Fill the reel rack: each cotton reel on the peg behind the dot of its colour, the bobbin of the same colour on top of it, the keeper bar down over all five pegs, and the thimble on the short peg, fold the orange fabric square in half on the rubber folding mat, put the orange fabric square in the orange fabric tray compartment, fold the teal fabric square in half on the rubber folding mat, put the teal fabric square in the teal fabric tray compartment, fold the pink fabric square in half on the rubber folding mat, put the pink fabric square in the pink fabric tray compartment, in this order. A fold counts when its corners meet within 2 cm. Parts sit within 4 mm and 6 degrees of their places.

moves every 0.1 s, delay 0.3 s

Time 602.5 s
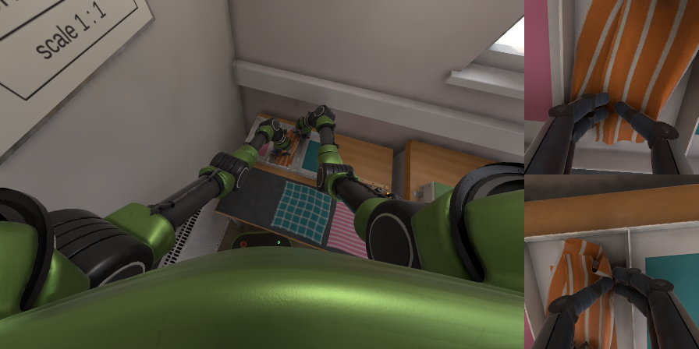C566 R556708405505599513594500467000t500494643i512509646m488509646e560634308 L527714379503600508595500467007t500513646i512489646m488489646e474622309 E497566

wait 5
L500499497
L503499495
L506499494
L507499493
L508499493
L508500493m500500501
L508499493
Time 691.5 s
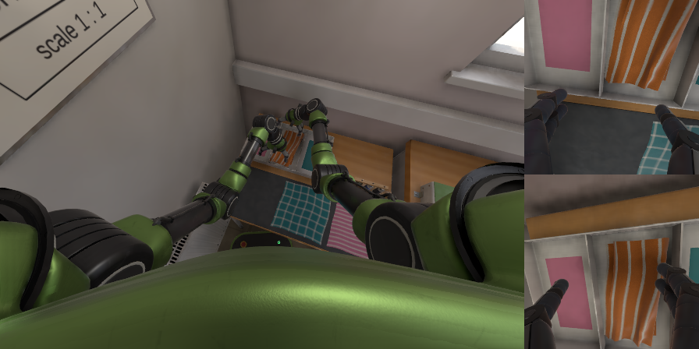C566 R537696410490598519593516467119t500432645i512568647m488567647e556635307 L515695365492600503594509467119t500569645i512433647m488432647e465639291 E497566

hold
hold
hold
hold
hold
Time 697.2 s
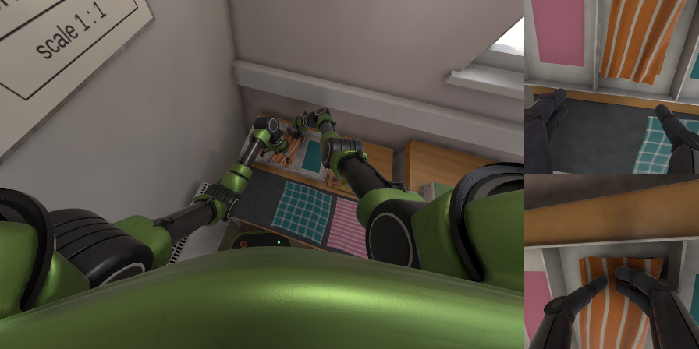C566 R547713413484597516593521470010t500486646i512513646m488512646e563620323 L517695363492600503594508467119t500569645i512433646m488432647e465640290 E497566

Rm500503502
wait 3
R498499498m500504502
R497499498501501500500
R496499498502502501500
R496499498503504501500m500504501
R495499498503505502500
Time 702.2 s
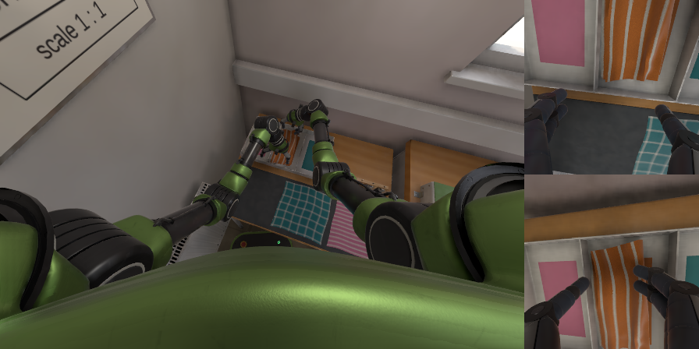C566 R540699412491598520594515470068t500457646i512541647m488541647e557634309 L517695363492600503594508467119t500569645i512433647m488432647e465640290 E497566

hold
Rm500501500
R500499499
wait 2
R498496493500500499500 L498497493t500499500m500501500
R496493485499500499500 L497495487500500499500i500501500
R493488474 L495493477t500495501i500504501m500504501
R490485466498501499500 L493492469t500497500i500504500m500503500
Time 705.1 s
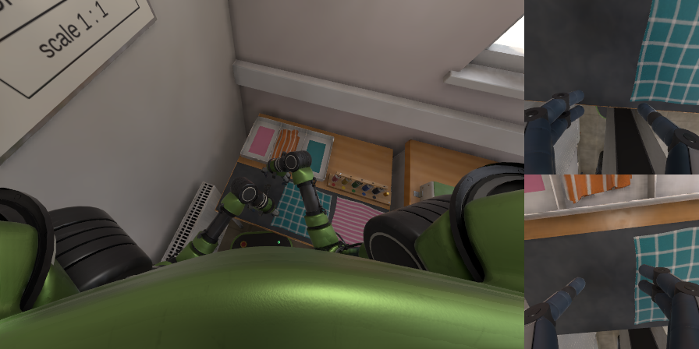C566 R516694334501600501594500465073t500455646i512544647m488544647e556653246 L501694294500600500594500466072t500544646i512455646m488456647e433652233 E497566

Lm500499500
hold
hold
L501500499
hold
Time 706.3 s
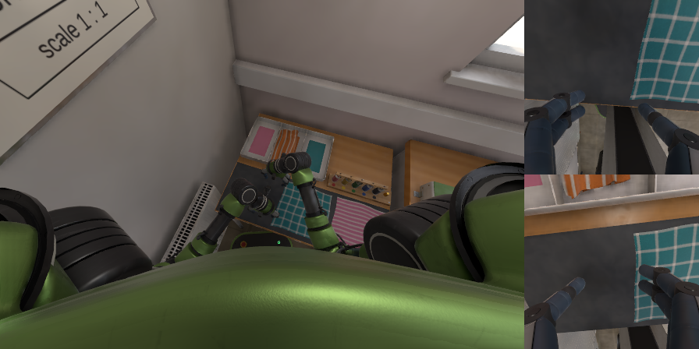C566 R515694333501600500594499465073t500455646i512544647m488544647e556653245 L501694293500600500594500465071t500545646i512457646m488457646e432651232 E497566

B486459498
R507499498 B483450497
B482446497
B483446497
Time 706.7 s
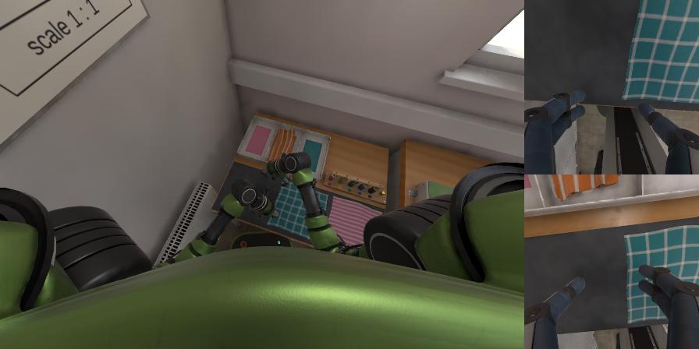C566 R521693328501600500594499465073t500455646i512544647m488544647e563652240 L507693288501600500594499465071t500545646i512457646m488457646e438650228 E497566

B484451497
B487461498
R496500500 B492474499
B497489499
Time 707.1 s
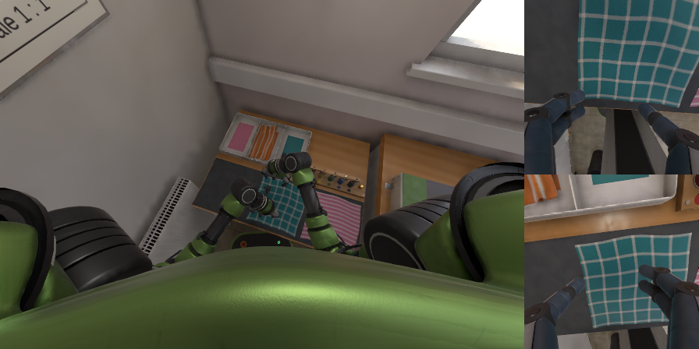C566 R521693332500600500594500466073t500455646i512544647m488544647e562652245 L507693292500600500594500466071t500545646i512457646m488457646e437650231 E497566

hold
hold
hold
hold
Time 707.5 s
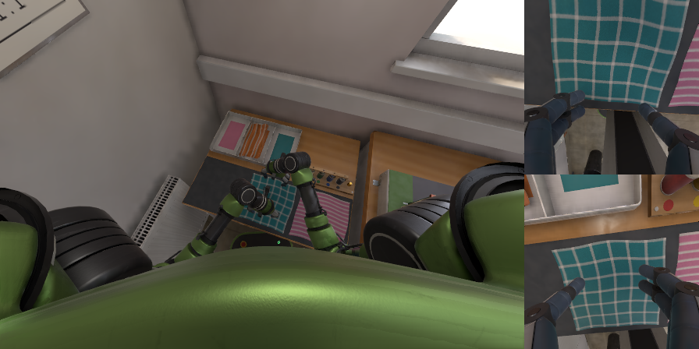C566 R516693333500600500594500465073t500455646i512544647m488544647e556653246 L501693293500600500594500466071t500545646i512457646m488457646e432651232 E497566

hold
hold
hold
hold
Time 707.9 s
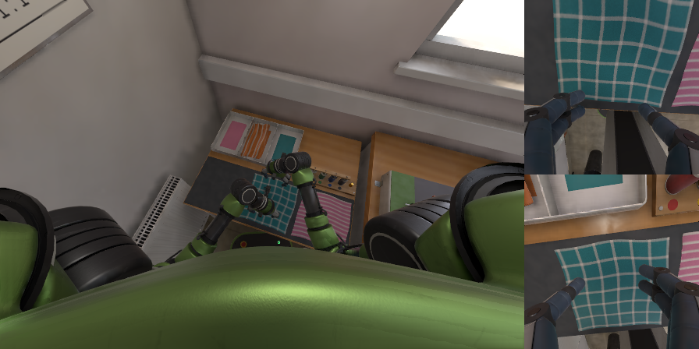C566 R516695333501600500594499465073t500455646i512544647m488544647e557654245 L502695293500600500594500466071t500545646i512457646m488457646e433652232 E497566

hold
R500505499 L499505499
R500510499 L500511499
R500518498 L499518499
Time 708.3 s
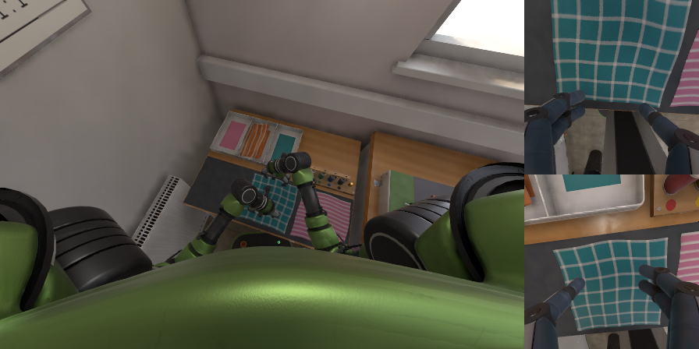C566 R515695333501600500594499465073t500455646i512544647m488544647e556654246 L501695294500600500594500466071t500545646i512457646m488457646e431652233 E497566

R500522498500499499500 L499523499
R499525499 L499525499
R499526499 L499526499
R500526499 L499526500
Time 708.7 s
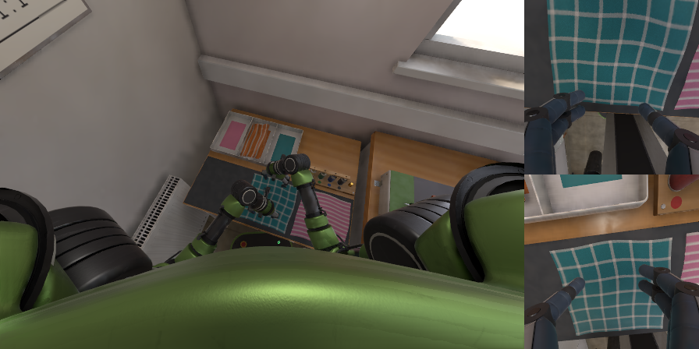C566 R515699333501600500594499465073t500455646i512544647m488544647e556654245 L501699294500600500594500466071t500545646i512457646m488457646e431652232 E497566

R500525499500500500500 L499526500
R501522499 L500522500
R500517499 L500517499
R500510499 L500510499
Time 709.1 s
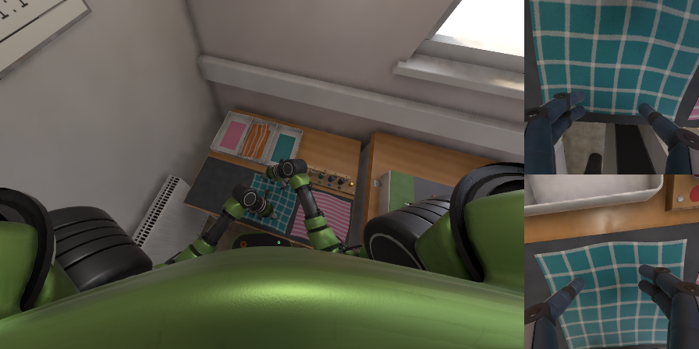C566 R515710333502600500594498466073t500455646i512544647m488544647e557654245 L500710294500600500594500466071t500545646i512457646m488457646e431652232 E497566

hold
hold
hold
hold
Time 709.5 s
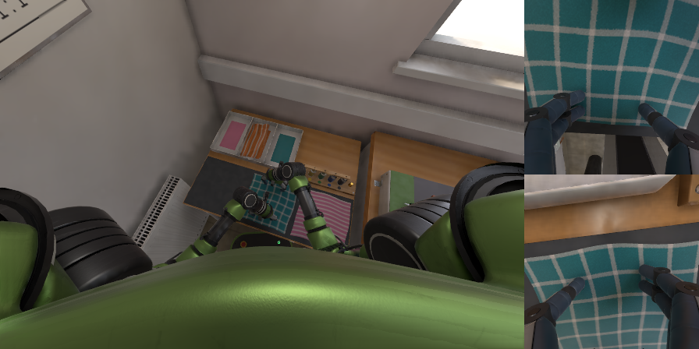C566 R515714333502600500594498466073t500455646i512544647m488544647e556654245 L500714294500600500594500466071t500545646i512457646m488457646e431652232 E497566

R500501500 L500501499
R500502500 L500502499
R500503499 L500503499
R500503499 L500503500
R501504499 L500503500
R501503499
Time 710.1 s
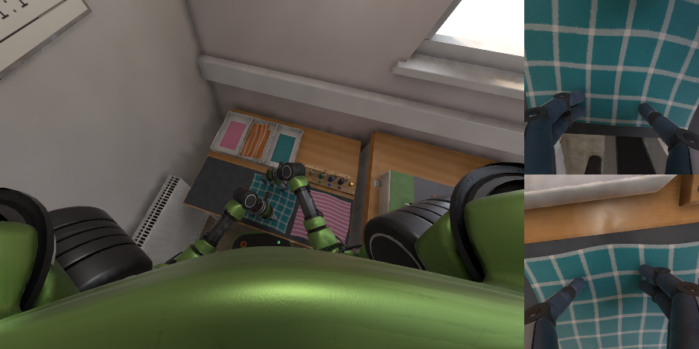C566 R515715333502600500594498466073t500455646i512544647m488544647e556654245 L500715294500600500594500466071t500545646i512457646m488457646e431652232 E497566

hold
Rt500500499 Lm500499501
Li500499501
hold
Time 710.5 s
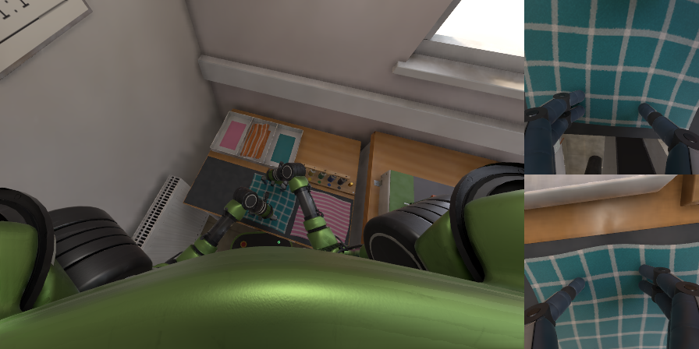C566 R515715334501600500594499466073t500455646i512544647m488544647e556654245 L500715294500600500594500466071t500545645i512456646m488456646e431652232 E497566

hold
Ri500499500m500501500 L500502499
Rt500500501
Li500499500
L499502500
R500503499 Lm500499500
hold
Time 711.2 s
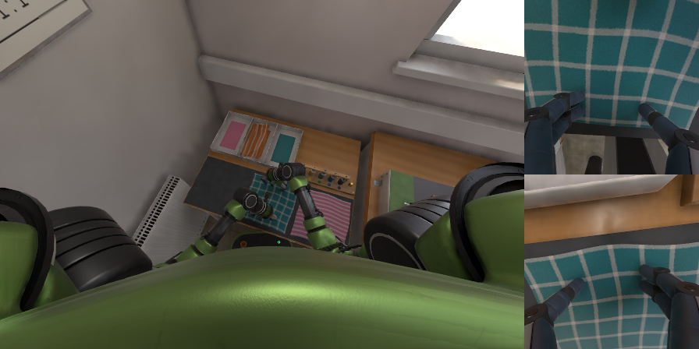C566 R515715334502600500594499466073t500455645i512544647m488544647e556654246 L501715294500600501594501466072t500545645i512456647m488456647e431652232 E497566

Rt500501500m500501499
R500503499499500500500 L500502500500500500500
L500503500500500501500
Rm500500501 Li500498500
R501502499500500500500i500499500
R501503499t500500501 L499502500
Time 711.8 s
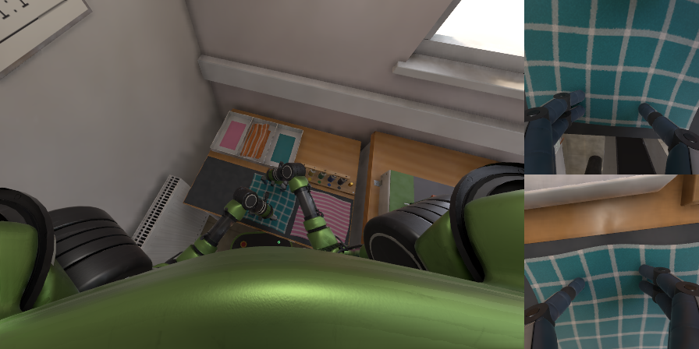C566 R515715334501600500594499466073t500455645i512544647m488544646e556654245 L500715294499600501594501466072t500545645i512456647m488456647e431652233 E497566

Lm500498500
hold
hold
R500503499m500499500 L500503499
hold
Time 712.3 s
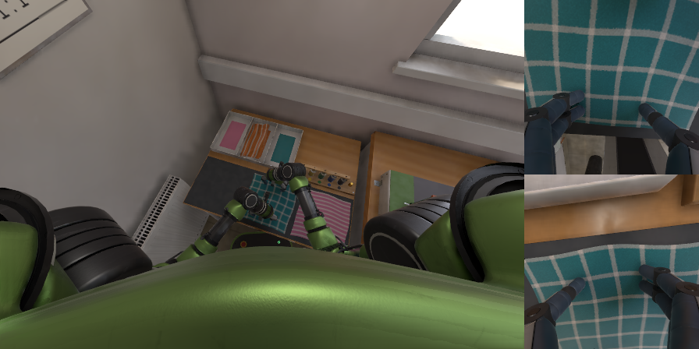C566 R515715334500600500594500466072t500455646i512544646m488544647e556654245 L500715294499600500594501466072t500545645i512456647m488456647e431652233 E497566

hold
L499503500
Rt500499499 Li500500499
Li500501500
hold
R500502499
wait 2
R500503499
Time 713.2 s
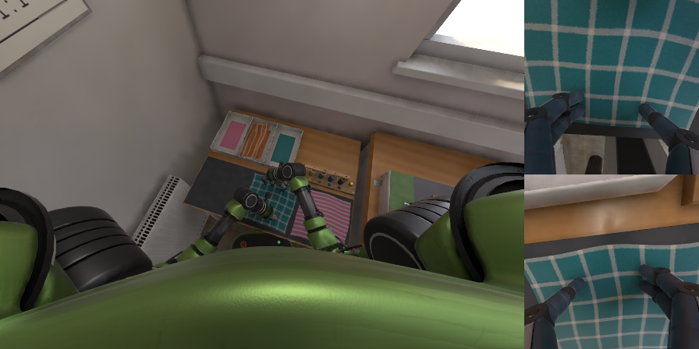C566 R515715334501600500594499466073t500455645i512544646m488544646e556654245 L500715294499600500594501466072t500545645i512456646m488456646e431652233 E497566

L499502499
Rt500505500i500496500m500495500 Lt500495500i500505500m500504500
R500502499i500495500 Lm500505500
Rt500506500 Li500505500
Ri500495500m500495500 L500503500t500495500i500505500m500505500
R500503499t500505500i500495500m500495500 Lt500495500i500505500m500505500
Rt500505500i500495500m500495500 Lt500499500i500505500m500505500
L499502499i500505500m500505500
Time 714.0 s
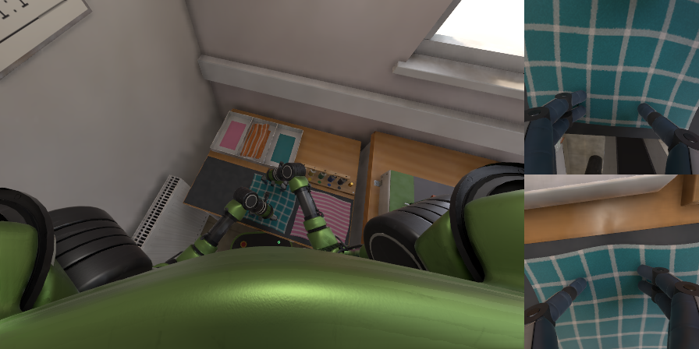C566 R515715333501600500594499466066t500459645i512541646m488542646e556654245 L500715294499600500594501466067t500544645i512460646m488459646e431652232 E497566

Rt500505500i500495500m500495500 Li500505500m500505500
Li500505500m500505500
Rt500505500i500495500m500495500 Li500505500m500505500
Rm500495500 Lt500499500i500505500m500505500
Rt500501500i500499500m500499500 Li500505500m500505500
Rt500504500i500497500m500497500 Li500505500m500505500
Rt500508500i500494500m500494500 Li500505500m500505500
R501502498t500509499i500493500m500493500 Li500505500m500501500
L500503499i500505500
Rt500507499i500493499m500493499 Li500505500
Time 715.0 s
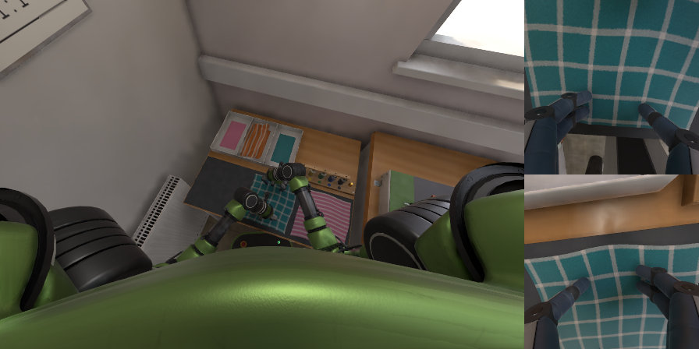C566 R515715334501600500594500466061t500462645i512540646m488540646e556654245 L500715294499600501594501466063t500545645i512466647m488463647e431652232 E497566

R499503499t500506499i500492499m500492499 L500502499i500501500
Ri500492499m500492499 Lt500495500i500504499m500503499
R499502499t500504500i500493500m500493500 Lt500492500i500507499m500506499
Rt500504500i500493500m500493500 Lt500491500m500506499
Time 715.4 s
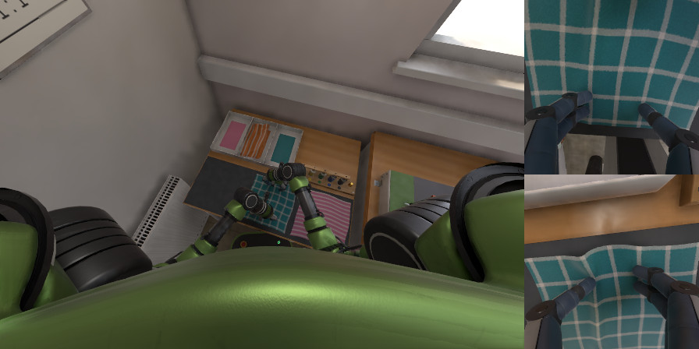C566 R515715333501600500594499466047t500471644i512535646m488535646e556654245 L500715294499600501594501466063t500545645i512466647m488463647e431652232 E497566

Ri500493500m500493500 Lt500491499i500506499m500506499
Rt500504500i500492500 L499503500t500491499i500505499m500505500
Ri500493499m500493499 Lt500491499i500505499m500505500
Rt500503499i500493499 Li500504500m500504500
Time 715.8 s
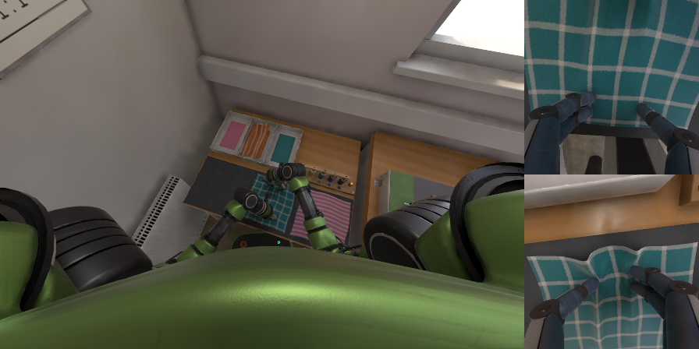C566 R515715333501600500594499466040t500475644i512532646m488531646e556654245 L500715294499600501594501466053t500540645i512472646m488469646e431652232 E497566

Rt500503499i500492499m500494499 Lt500492500i500504500m500505500
Rt500503500i500493500 Lt500493500i500504500m500505500
R499502500m500496500 Lt500493500i500504500m500505500
Rt500502500 L498503499t500493500i500503500m500504500
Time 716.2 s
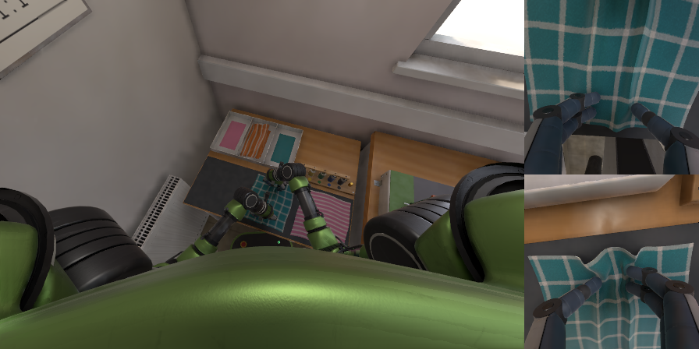C566 R515715333501600500594499466031t500479644i512528646m488526645e556654245 L501715294499600500594501466042t500534644i512477645m488473646e431652233 E497566

Rt500503500i500493499m500496500 Lt500493500i500503500m500504500
Ri500493499 Lt500493499i500503500
Ri500493499m500496500 Lt500492499i500503500m500503500
Rt500502500i500494500m500496500 Lt500501500i500500501m500501501
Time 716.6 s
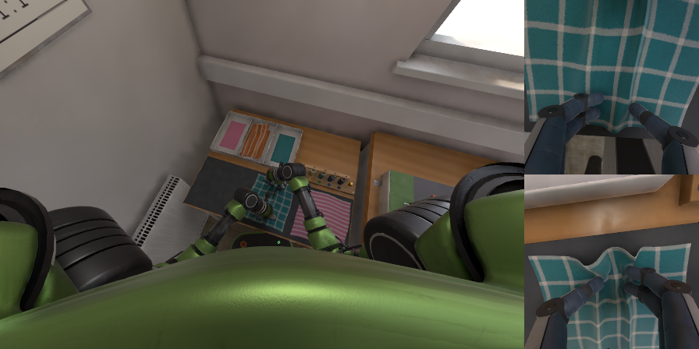C566 R515715333501600500594499466026t500481644i512526646m488523645e556654245 L501715294500600500594500466034t500532645i512481645m488478646e431652233 E497566

Rt500502499i500494499 Li500502501m500503501
Rt500503499i500494499m500498500 Lt500502501m500503501
Ri500494499m500498500 Li500503501m500504501
Lt500501501i500504501m500504501
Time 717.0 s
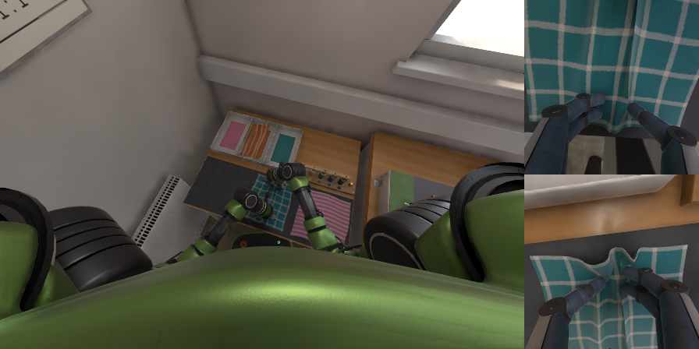C566 R515715333501600500594499466019t500484643i512522646m488518645e556654245 L500715294500600500594500466031t500531645i512484646m488482646e431652232 E497566

Ri500495500m500498500 Li500504500m500505500
Rt500503500i500495500m500497500 Lt500495500i500491500m500491500
R500502499500500502500t500506498i500492498m500494498 L500503499500500502500t500497500i500481499m500484499
R500501499501500504500t500506498 L500503499501500504500t500494500m500486499
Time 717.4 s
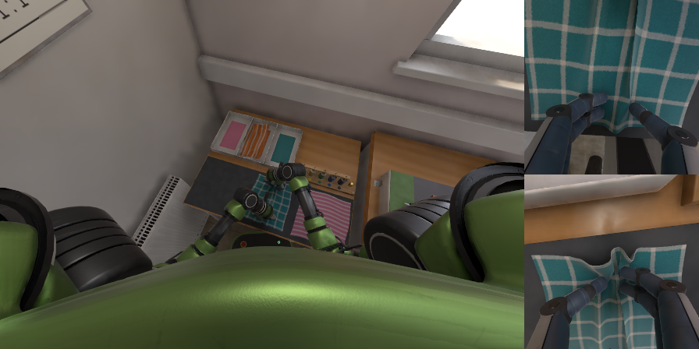C566 R515715333501600500594499466015t500486643i512519645m488517645e556654245 L500715294499600501594501466030t500532645i512486647m488484647e431652232 E497566

R500501499502500506500t500503499i500493499m500496499 L499502499502500506500t500501500i500485499m500486499
R500500499502500507500t500500501i500497500m500499501 L499502499502500506500i500495500m500495500
Rt500497502i500501501m500502501 L498502500t500505500i500497500m500496500
R498500500t500492503i500505502m500505502 L497503500t500506501i500498501m500498501
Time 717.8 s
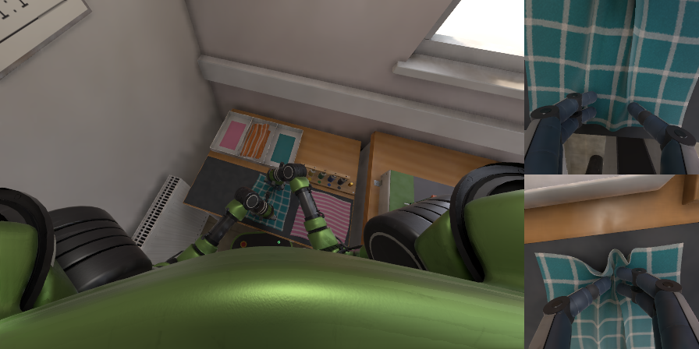C566 R515716333498600501594502466005t500491641i512513644m488512644e556654245 L501715294497600501594503466042t500530645i512470646m488471646e431652233 E497566

R497500501t500487503i500509502m500509502 L496503500t500508501i500497501m500497501
Rt500489502m500509502 L496503500t500508501i500498500
R499502500500500498500t500493501i500508502m500508502 L497503500500500500500t500507501m500499500
R500503499499500496500i500507502m500508502 L498504500499500498500t500506501
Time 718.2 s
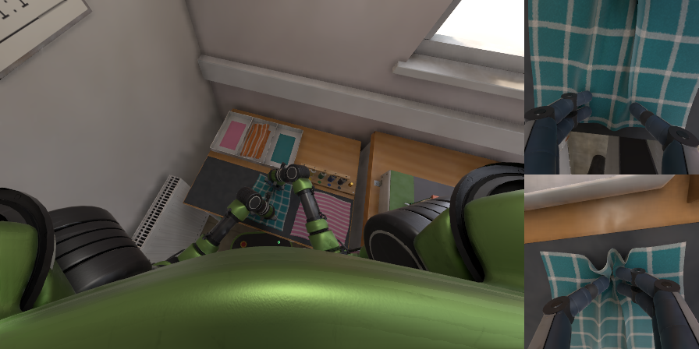C566 R515715333493600502594507466012t500486644i512515645m488514645e556653243 L500715294494600502594507466050t500533645i512465647m488465647e431652234 E497566

R500503499498500494500i500508502 L499504499498500497500t500506501
R500503499498500494500i500508502m500508502 L499503499498500496500
R501503499498500495500i500508502m500509502 L500502499
Ri500508502
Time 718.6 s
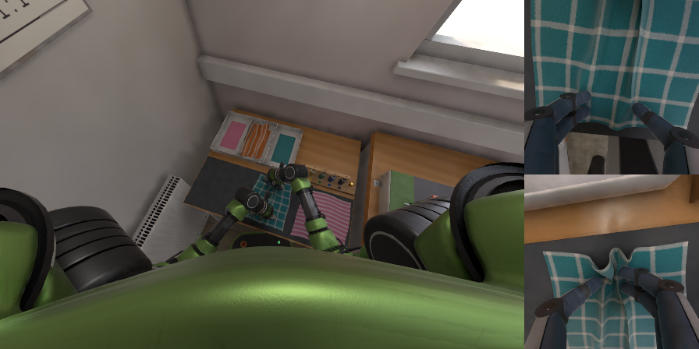C566 R514715334497600501594503466025t500477645i512519646m488519646e557654244 L500715295497600501594504466055t500537645i512464646m488464647e432652233 E497566

hold
R502503499 Lt500504500
hold
Rt500501500i500500501m500501500
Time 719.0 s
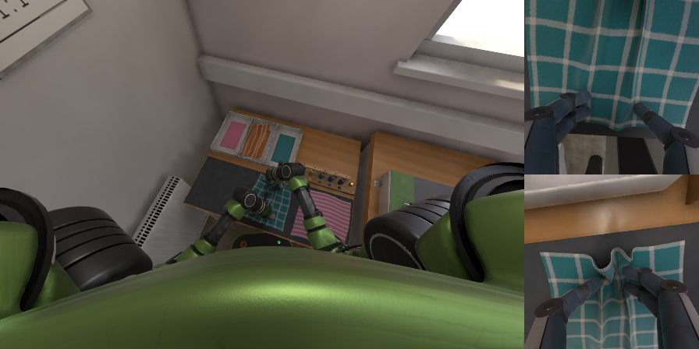C566 R514715334501600500594499466030t500477645i512523647m488524647e557654246 L500715295499600500594501466057t500539646i512464646m488464647e432652232 E497566

Rt500505499i500496499m500496499 Lt500503500
Rt500507498i500494498m500494498 Lt500502500
hold
Rt500504499m500497500 L500501499500500500500
Rt500501500i500500501 L500502499t500502500
Ri500501501m500501501 Lt500501500
Rt500500501 L500502499500500500500
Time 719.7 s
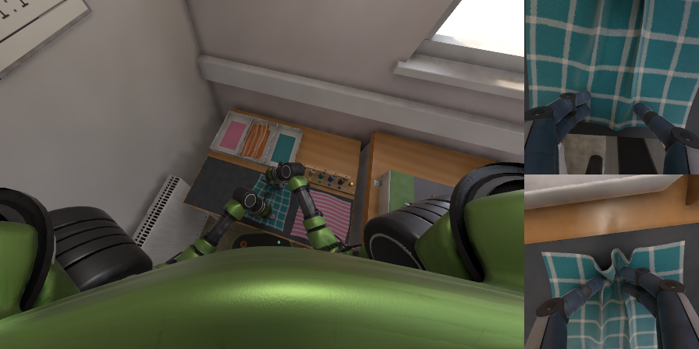C566 R514715334501600500594499466021t500481644i512519645m488519645e556654246 L499715295499600500594501466057t500539645i512464646m488464647e432652232 E497566

Rt500500501
Rt500499501i500502501m500502501 Lt500500501m500501500
Lt500498500i500502500m500502500
Lt500496500i500503500m500504500
L498502500t500490498i500507499m500508499
Lt500485497i500510498m500512498
L497502500t500486497i500510498m500512498
L498502500t500490498i500509499m500512498
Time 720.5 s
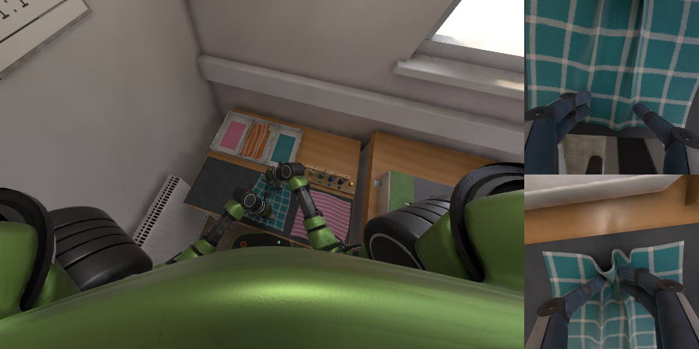C566 R514715334501600500594499466021t500481645i512519646m488519646e556654246 L499715295500600500594500466055t500537645i512466646m488464647e432652232 E497566

L498501500i500507500m500509500
L498501500t500498501
L498502500i500502501
L498502500t500502502i500500501m500504500
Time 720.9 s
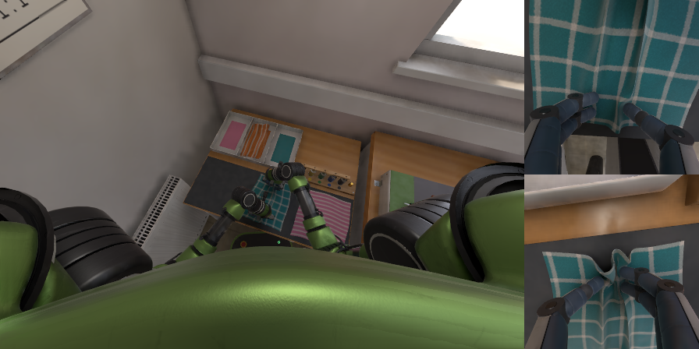C566 R514715334501600500594499466021t500481645i512519646m488519646e556654246 L498715295499600500594501466029t500522642i512477645m488474645e432652231 E497566

L498502500
L498502500m500502501
L497502501t500500501
Lt500496500i500502500m500504500
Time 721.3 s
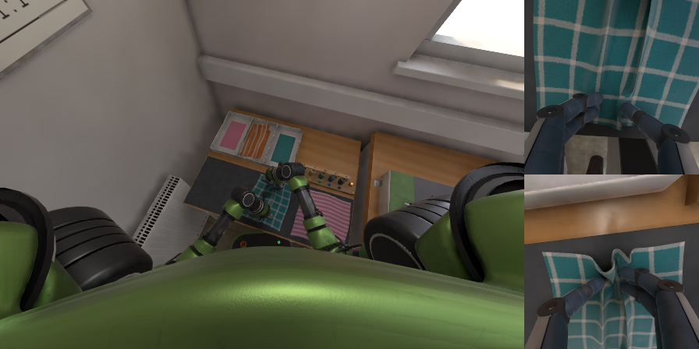C566 R514715334501600500594499466021t500481645i512519646m488519646e556654246 L498715295499600500594501466025t500521644i512480645m488477645e432652231 E497566

L497502501t500494499i500504499m500505499
hold
Lt500496499i500502500m500502500
Lt500499500i500500501
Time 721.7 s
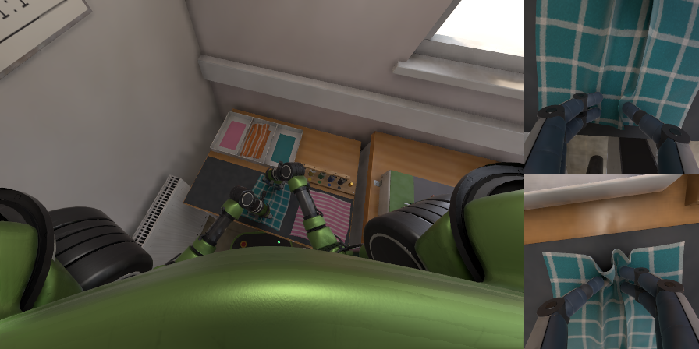C566 R514715334501600500594499466022t500481645i512519646m488519646e556654246 L497715295500600500594500466026t500523645i512480646m488479646e432652231 E497566

Li500499501m500499501
Lt500500501
Li500498501
Lt500500501m500498501
Rm500501500 Li500499500m500499500
R502502498t500503499i500498499m500498499 Lt500496499i500502499m500502499
Rt500506498i500496499m500496499 L499502499t500493498i500505499m500505499
R503501498t500510497i500493498m500493498 L500501499t500489496i500508498m500508498
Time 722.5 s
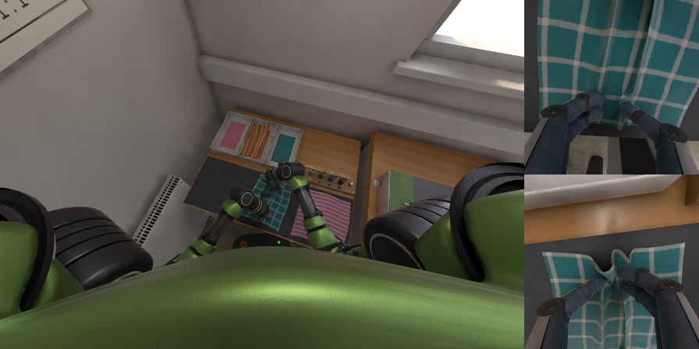C566 R514715334501600500594499466022t500481645i512519646m488519646e556654246 L497715296500600500594500466021t500521645i512482646m488482646e432652231 E497566

R503501498t500510497i500493498m500493498 Lt500489496
R502501498t500508497i500493498m500494498 Lt500492497i500506498m500506498
R502501498t500506499i500495499m500495499 L501500499t500495499i500505499m500505499
Rt500504499i500496499
Rt500502500i500497500m500497500 Lt500499501
